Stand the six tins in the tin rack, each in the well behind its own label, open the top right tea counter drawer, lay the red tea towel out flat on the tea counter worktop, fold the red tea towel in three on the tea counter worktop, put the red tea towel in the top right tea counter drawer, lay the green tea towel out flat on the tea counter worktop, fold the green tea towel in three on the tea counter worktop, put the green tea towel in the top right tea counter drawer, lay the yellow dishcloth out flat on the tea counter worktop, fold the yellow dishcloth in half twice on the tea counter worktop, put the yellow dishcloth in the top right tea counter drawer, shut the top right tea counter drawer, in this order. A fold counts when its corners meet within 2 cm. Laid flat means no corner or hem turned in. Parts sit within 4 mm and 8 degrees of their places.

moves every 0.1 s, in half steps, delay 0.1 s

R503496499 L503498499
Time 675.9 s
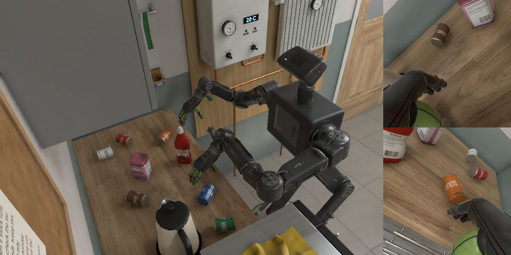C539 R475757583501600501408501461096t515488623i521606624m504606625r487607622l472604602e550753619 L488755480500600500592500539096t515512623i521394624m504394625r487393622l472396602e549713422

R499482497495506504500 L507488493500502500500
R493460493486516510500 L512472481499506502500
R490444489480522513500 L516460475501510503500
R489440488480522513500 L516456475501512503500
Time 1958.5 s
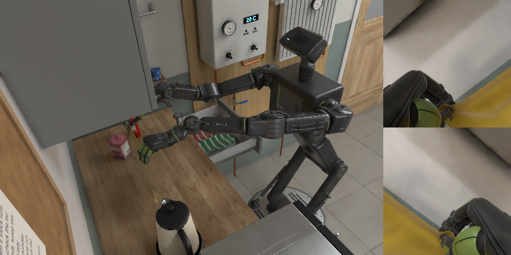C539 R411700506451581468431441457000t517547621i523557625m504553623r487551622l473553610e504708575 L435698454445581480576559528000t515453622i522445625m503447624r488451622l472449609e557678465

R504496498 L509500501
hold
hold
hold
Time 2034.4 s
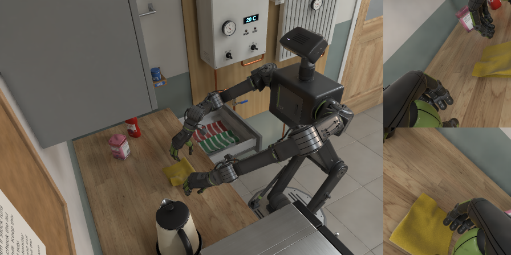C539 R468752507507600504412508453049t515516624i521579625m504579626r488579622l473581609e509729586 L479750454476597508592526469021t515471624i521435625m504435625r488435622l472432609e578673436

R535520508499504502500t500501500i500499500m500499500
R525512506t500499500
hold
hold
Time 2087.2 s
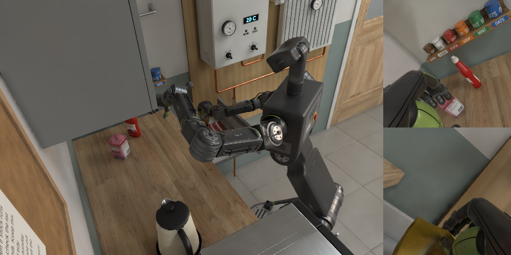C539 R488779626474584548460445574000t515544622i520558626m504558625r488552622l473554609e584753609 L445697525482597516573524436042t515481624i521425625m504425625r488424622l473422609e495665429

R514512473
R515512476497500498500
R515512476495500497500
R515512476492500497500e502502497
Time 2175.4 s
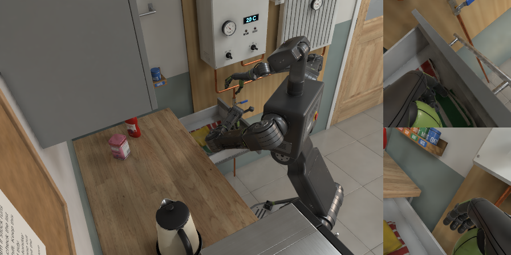C539 R536741630458591500419463544052t515513624i521580625m504580625r487581621l473583610e651709633 L538798604508600494536492407040t515490624i515415626m506456573r490460566l479460559e506740516

L508498476506488520500t500494500i500507500m500500501r500500499l500501500e517524492
L508496479506488520500t500490500i500510500r500501500e525536490
L507498485505492515500t500499500i500501500r500500501e521528492
L503498492t500494499i500506499m500500499r500500499l500500499e511512497
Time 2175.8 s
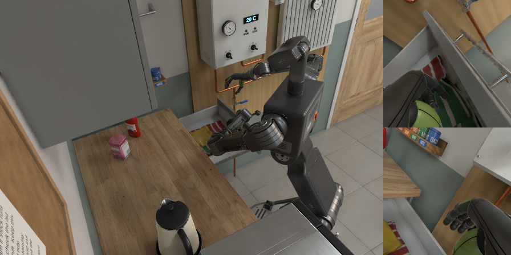C539 R536741630458591500419463544052t515513624i521580625m504580625r487581621l473583610e651709633 L539798600494600499544502410029t515484625i515422626m506457574r490460566l479461559e510746514

Lt500498500i500504500m499500500r500499500l500499500
Lt500497500i500504500m500500501
Lt500497500i500504500m500499500
L501500498t500499500i500501500m500499500
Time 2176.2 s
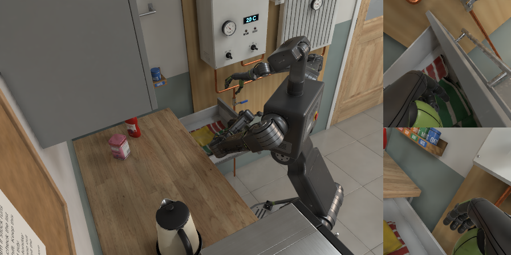C539 R536741630458591500419463544052t515513624i521580625m504580625r487581621l473583610e651709633 L538798600492600500545503411024t515480624i515426626m506456574r490459566l478460559e510746513

L501504498503500499500
L503508499
L500510500503502499500m500501500
L502510501504502498500
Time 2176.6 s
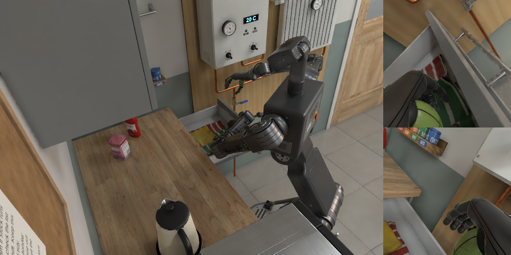C539 R536741630458591500419463544052t515513624i521580625m504580625r487581621l473583610e651709633 L539800600493600501544504410024t515480624i515426626m506456574r490459566l478460559e510747513

L500510500
L501508498
L501508498503500499500
L501510498
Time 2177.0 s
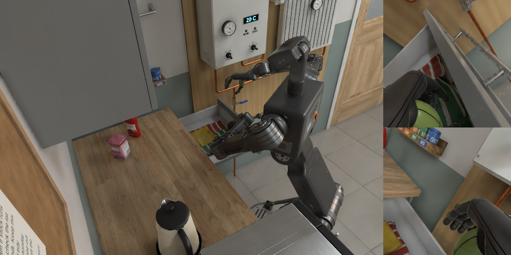C539 R536741630458591500419463544052t515513624i521580625m504580625r487581621l473583610e651709633 L539802601494600503544505410023t515480624i515426626m506457574r490459566l478460559e511748512

L499510497501500498500
L499508497
L499508497
L501506498
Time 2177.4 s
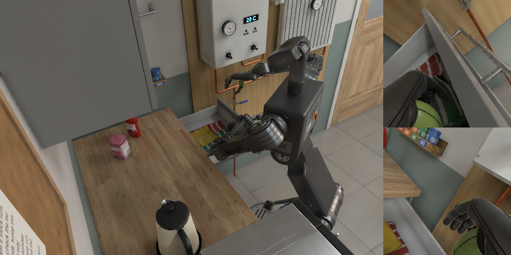C539 R536741630458591500419463544052t515513624i521580625m504580625r487581621l473583610e651709633 L539805601494600503544505410023t515480624i515426626m506457574r490459566l478460559e511749511

L501504498
L502504497
L502504497
L499504497
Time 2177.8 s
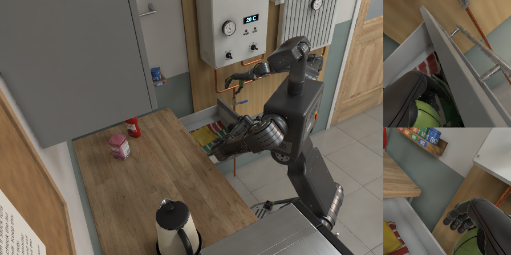C539 R536741630458591500419463544052t515513624i521580625m504580625r487581621l473583610e651709633 L539806601494600503544505410023t515480624i515426626m506457574r490459566l478460559e512750511

hold
L501502498e510512495
L502502497e514518492
L502502497e510512495
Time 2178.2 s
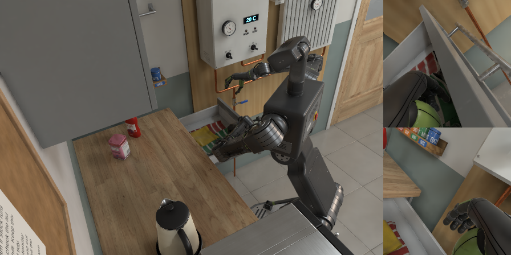C539 R536741630458591500419463544052t515513624i521580625m504580625r487581621l473583610e651709633 L539807601494600503544505410023t515480624i515426626m506457574r490459566l478460559e514752510

L499498497e501498503
Le497494505
hold
hold
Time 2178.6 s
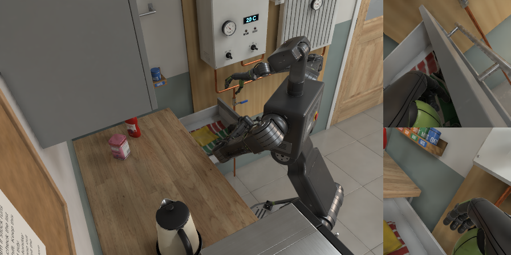C539 R536741630458591500419463544052t515513624i521580625m504580625r487581621l473583610e651709633 L539807601494600503544505410023t515480624i515426626m506457574r490459566l478460559e513752510

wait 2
L501500498502500501500
L502502497508500503500
L501504494510500504500
L500506496505500503500
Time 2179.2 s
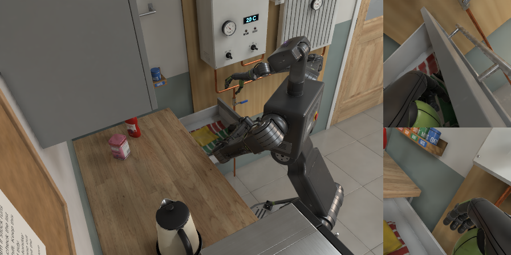C539 R536741630458591500419462544052t515513624i521580625m504580625r487581621l473583610e651709633 L539807601493600507544509411023t514480624i515426626m506457574r490459566l478460559e513752509

L499504497
L499504497502500501500t502501501
L498502496t501501501i500502500
L499502494t501495500i500506499m500500499r500500499
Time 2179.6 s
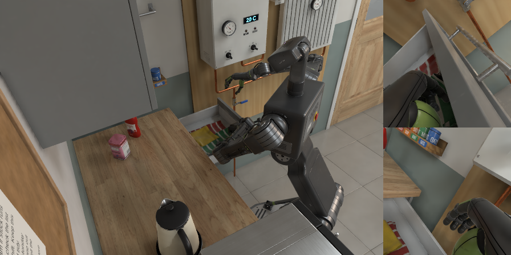C539 R536741630458591500419463544052t515513624i521580625m504580625r487581621l473583610e651709633 L539806601492599508544510411023t514480624i515427626m506457574r490459566l478460559e513753509

L501502494502500501500t501496500i500504500m500500501r500501500
L503502492t501495499i500504499m500499500
L503500492t501497500i500502500m500499501
L503500492503500502500t501497500i500504500
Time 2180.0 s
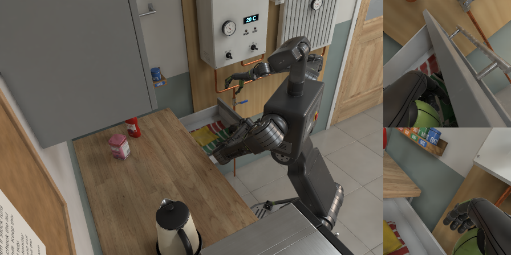C539 R536741630458591500419462544052t515513624i521580625m504580625r487581621l473583610e651709633 L539807600492599508544511411016t515475624i515431625m506456574r490460566l478460559e513753508

L503500492t501494499i501507499m500500498r500499498l501500498
L503500492t501490498i501511498m500500497r500500497
L503502495502500501500t501490498i501510498m500500497r500500497l501500497
L502500497m500500497r500500497
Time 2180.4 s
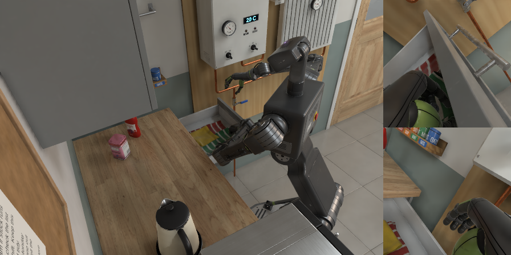C539 R536741630458591500419462544052t515513624i521580625m504580625r487581621l473583610e651709633 L540807599491599510544513411002t516466622i516442623m506456571r490460563l479460557e513754507

Lt500495499i500504499m500500497r500500497l500500498
Lt500499500i500501500m500500497r500500497l500500498
Lt500501501i500498501m500500497r500500497l500500498
Lt499504502i499496502m500500497r500499498l500499498
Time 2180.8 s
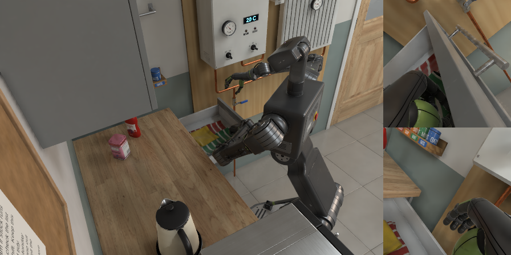C539 R536741630458591500419463544052t515513624i521580625m504580625r487581621l473583610e651709633 L540807599491599510544513411000t516463622i517445623m506456567r491460560l479460554e513754507

Lm500500499l500499499
Lm500500501r499499501l500500501
Lm500500503r499499502l500501502
L499492497m500500503r500500503l500501503
L499484497
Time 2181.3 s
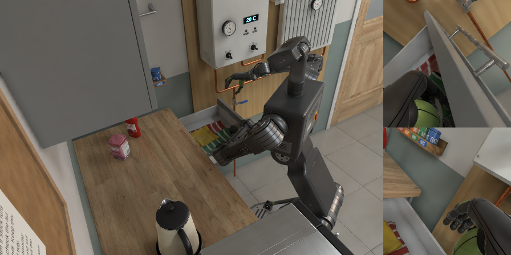C539 R536741630458591500419463544052t515513624i521580625m504580625r487581621l473583610e651709633 L540807599491599510544513411001t515465623i516441625m506456568r490459560l478460555e513754507

L495478504499500494500t500503501i500497501m500500502r500500502
L490476513497500489500t500504501i499495501m500500502r500500502l500500502
L486480515497500486500t500517500i499483500m500500502r500501503l501501502
L490488513495500485500t500504500i499494500m500500502r500501503l500500502
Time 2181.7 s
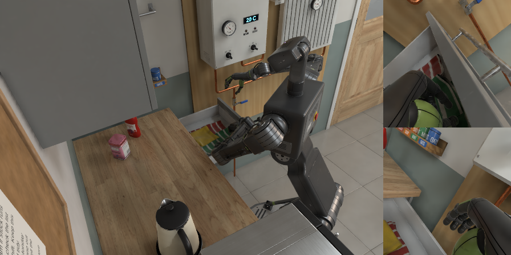C539 R536741630458591500419462544052t515513624i521580625m504580625r487581621l473583610e651709633 L539803601496600508544509411007t515469625i515437626m507456571r490459563l478461558e511752508

L493496507496500488500t500512500i500488500m500500502r500500502l500500502
L498500503497500493500t500512500i500488500m500500502l500500501
L501510498499500497500m500500502
L504520498t500507500
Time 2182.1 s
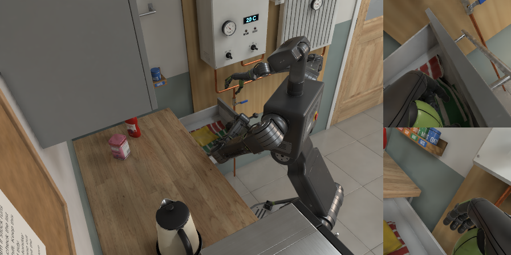C539 R536741630458591500419463544052t515513624i521580625m504580625r487581621l473583610e651709633 L538803602503600505545503411031t515485625i515420626m507456573r490460566l478461560e511751509

L504516498
hold
hold
hold
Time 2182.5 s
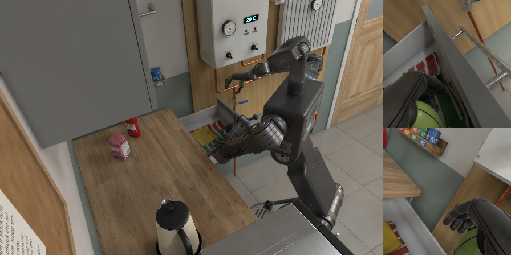C539 R536741630458591500419463544052t515513624i521580625m504580625r487581621l473583610e651709633 L538805602504600506545503411037t515489625i515417626m507456574r490460566l478461560e512752509

L499502497
L499506497
L499508497
L501508498
L501508498
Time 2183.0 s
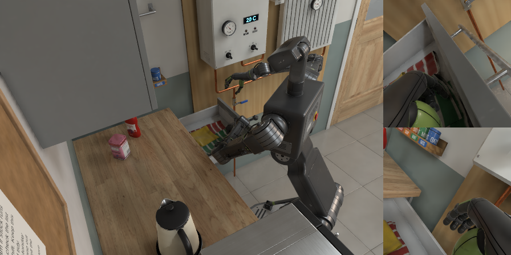C539 R536741630458591500419462544052t515513624i521580625m504580625r487581621l473583610e651709633 L538807602504600506545503411038t514490625i515417626m507456574r490460566l478461560e513752508

hold
L500506496
L500504496t502499500
hold
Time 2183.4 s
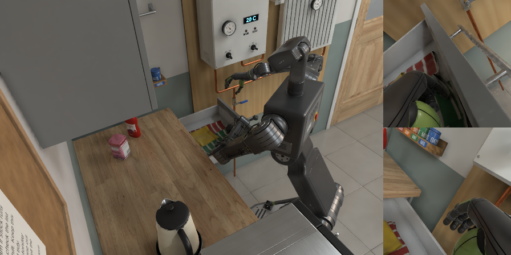C539 R536741630458591500419463544052t515513624i521580625m504580625r487581621l473583610e651709633 L538807603504600505545503411038t514490624i515417625m507456574r490460566l478461560e513752509

hold
Lt502499500
L499502497500500500500i501500500
Lt502499500
L499504497t502499500
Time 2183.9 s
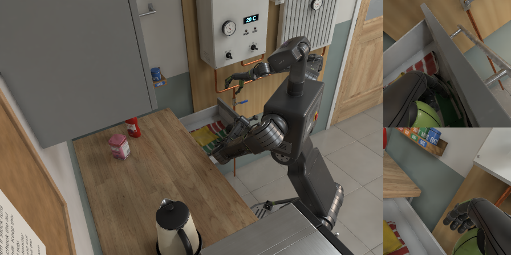C539 R536741630458591500419462544052t515513624i521580625m504580625r487581621l473583610e651709633 L538807603504600505544503410038t515490624i515417625m507456574r490460566l478461560e513752509

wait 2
L501504494t500495500i500504500
L503504492t501486499i501514499m500500498r500500498l501500498
L503504492t501474496i502526496m500500497r500500497
L503504492t503465491i504534490m500500497r500500497l501500497
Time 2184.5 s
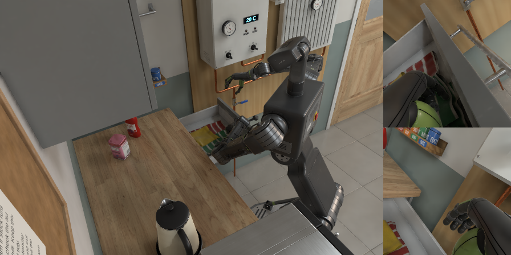C539 R536741630458591500419463544052t515513624i521580625m504580625r487581621l473583610e651709633 L538807602504600505544503410018t516476623i516431624m507456572r490460564l479461558e513753508

L503504492t501477494i502522493m500500497r500500497
L503502492t500493499i500506499m500500497r500500497l501500497
Lt500498500i499501501l500500499
L503502492t500506502i499494502m500500501r500500501l500500501
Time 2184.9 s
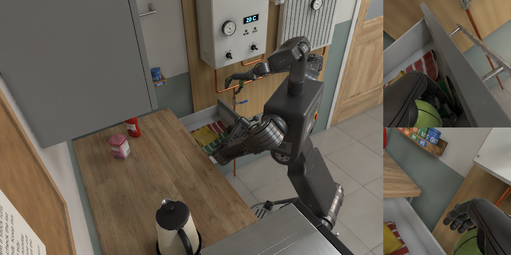C539 R536741630458591500419462544052t515513624i521580625m504580625r487581621l473583610e651709633 L539807601504600506544503410000t516462621i517444622m507456569r490460561l479461555e513753507

Lt500515503i498486503l500500503
Lt499517503i498483503m499499504r500500502l500500503
Lt499516502i498483503m500500502r500500502l500500503
L499506494t500513501i499486502m500500502r500500502
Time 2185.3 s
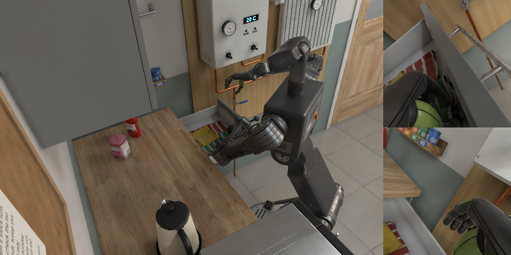C539 R536741630458591500419462544052t515513624i521580625m504580625r487581621l473583610e651709633 L539807601504600506544504410019t515477624i515430624m506456572r490460563l479461558e513753507

L499506494t500510501i499490501m500500502r500500502
Li499492501m500500502r500500502
hold
Lt500501500i500497500
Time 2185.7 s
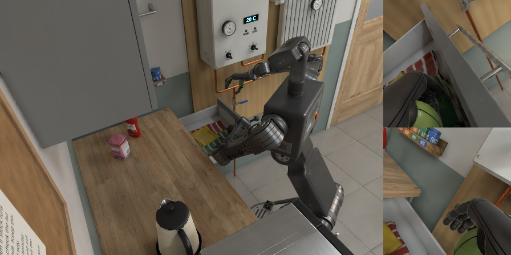C539 R536741630458591500419463544052t515513624i521580625m504580625r487581621l473583610e651709633 L539807601504600506544504410029t515483624i515422626m506456574r490460566l479461560e513753507

Lt501489499i501510499m500500499r500500499l500500499
Lt502478496i503521496m500500497r500500497l500500497
Lt503469491i504531491l501500497
Lt502477493i503523493m500500497r500500497
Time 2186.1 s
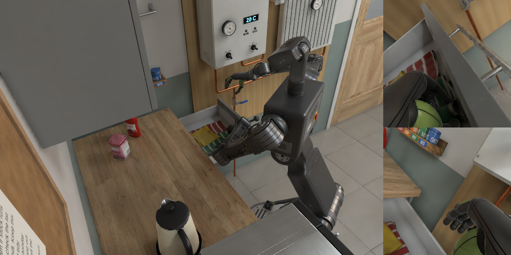C539 R536741630458591500419463544052t515513624i521580625m504580625r487581621l473583610e651709633 L539808601504600506544503410000t517463621i517442622m507456572r491460563l479461557e513753507

Lt500492498i500507498m500500497r500500497l501499497
Lt500498501i500501501m500500497
Lt500499501i500500501m500500497r500500497l500500498
Lt500501501i500499501m500500497r500500497l500500498
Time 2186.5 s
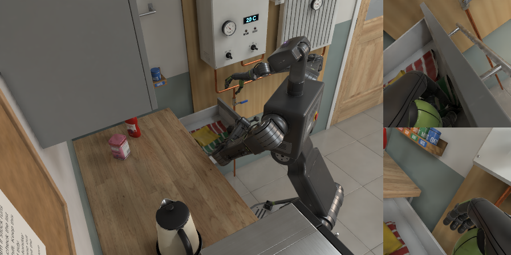C539 R536741630458591500419462544052t515513624i521580625m504580625r487581621l473583610e651709633 L539807601504600506544503410000t516462621i517442622m507456568r491460560l479460554e513753507

Lt500501501i499499501m500500497l500500498
Lt500502501i499498501m500500497r499499499l500499499
Li499497502m500500499r499498500
Lt500503501i499496502m500500501r499498501l500499501
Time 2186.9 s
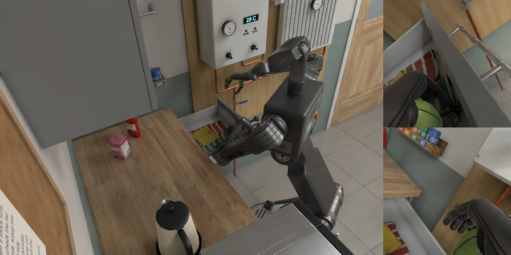C539 R536741630458591500419462544052t515513624i521580625m504580625r487581621l473583610e651709633 L539807601504600506544504410000t516464623i516442623m507456565r490459558l479459553e513753507

Lm500500503r500499502l500500502
Lm500500504r500500503l500501503
Lt500502501i499496502m500500504r500501503
Ll501501502
Lt500498500i500499501m500500502r500500502
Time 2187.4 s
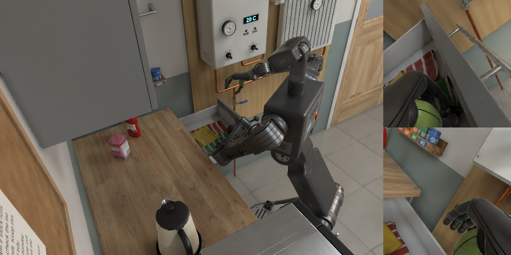C539 R536741630458591500419462544052t515513624i521580625m504580625r487581621l473583610e651709633 L539807601504600506544504410002t515466624i516442624m507456570r490459562l479460556e513753507

L499504494t500495499i500501500m500500499r500500499l500500499
Lt500496499i500499500l500499499
L500504493t500501500i499497500m499500501r500500501l500500501
Lt500508501i499492501m499501504r500501503
L500504493t500510501i499491501l500500503
L500504493t500512501i499487502m500500502r500500502l500500502
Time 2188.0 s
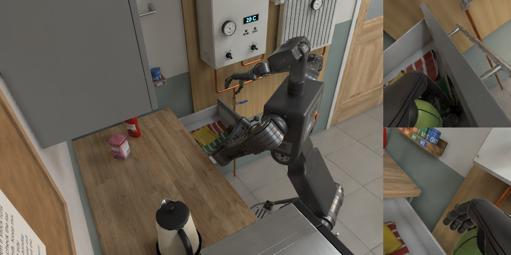C539 R536741630458591500419462544052t515513624i521580625m504580625r487581621l473583610e651709633 L539807600504600506544504410004t515467624i516440624m506457572r490460564l479461557e512753507

Lt500511501i499488502m500500502r500500502
L501504494t500513500i499487501l501500501
Lt500511500i499488500m500500501r500500501
L500506493t500510500i499488500
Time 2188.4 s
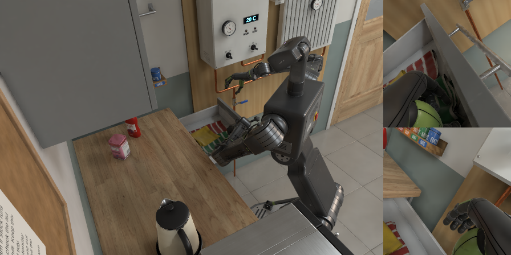C539 R536741630458591500419462544052t515513624i521580625m504580625r487581621l473583610e651709633 L540807600504600506544504410023t515480624i515427625m506457574r490460566l479461559e512754506

hold
L500504493t500502500i500496500
Lt500490499i501509499m500500499r500500499l500500499
Lt501476496i502523496m500500497r500500497l500500498
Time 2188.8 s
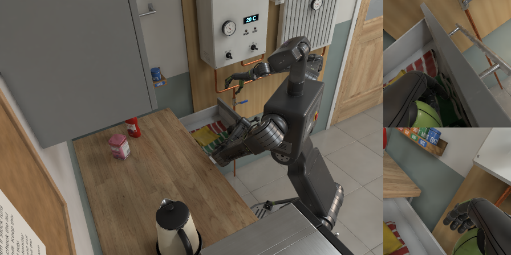C539 R536741630458591500419463544052t515513624i521580625m504580625r487581621l473583610e651709633 L540807599504600506544503410030t515483624i515420625m506457574r490460566l479461559e512754506

Lt503463489i505536490l500500497
Lt503468488i504532489m500500497r500500497
Lt501485495i501515495m500500497r500500497l501500498
Lt500493499i496506499m500500497r500500497l501499498
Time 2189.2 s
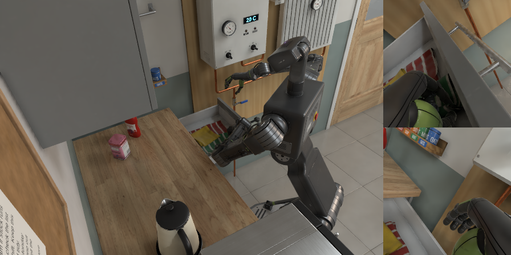C539 R536741630458591500419463544052t515513624i521580625m504580625r487581621l473583610e651709633 L540808599504600505545503411000t517460620i525444621m506457571r490460562l479460556e512754506

Lt500499501i493499501m500500497r500500497l501499498
Li498501500m500500497r500500497l500500498
Lt503500501i499500501m500500497l500500498
Lt502500501i499499501m500500497r500499498l500500498
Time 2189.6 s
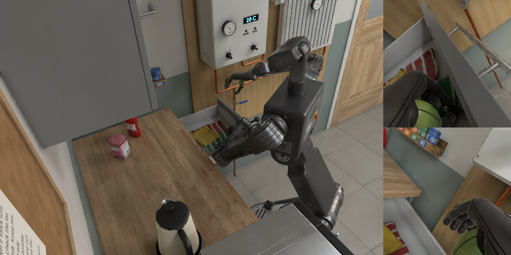C539 R536741630458591500419462544052t515513624i521580625m504580625r487581621l473583610e651709633 L540807599504600506544503410000t514462622i517443623m506457567r490460559l479460553e512754506

Lt502501501i499498501m500499498l500499499
Lm500499500r499498500
Lt501501501i499497501m500500502r499499501l500500501
Lt501502501i499496502m500500503r500499502l500501502
Lm500500503r500500503l500501503
